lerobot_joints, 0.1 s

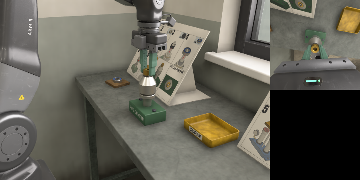R joints -18 25 84 0 71 -167, 517 80 165, 0 0 -100, 8 -100 0, 28. Torso joints 380. Base. Camera 28 -523 425, 54 74 -39, 81 -59 0
{"j1.pos": -17.9, "j2.pos": 24.6, "j3.pos": 84.2, "j4.pos": 0.2, "j5.pos": 71.2, "j6.pos": -166.6, "grip.pos": 25, "t1.pos": 379.9, "forward.pos": 0.0, "left.pos": 0.0, "turn_left.pos": 0.0}

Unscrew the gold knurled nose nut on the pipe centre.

{"j1.pos": -17.9, "j2.pos": 24.6, "j3.pos": 84.0, "j4.pos": 0.2, "j5.pos": 71.5, "j6.pos": -167.0, "grip.pos": 0, "t1.pos": 380.1, "forward.pos": 0.0, "left.pos": -0.2, "turn_left.pos": 0.0}
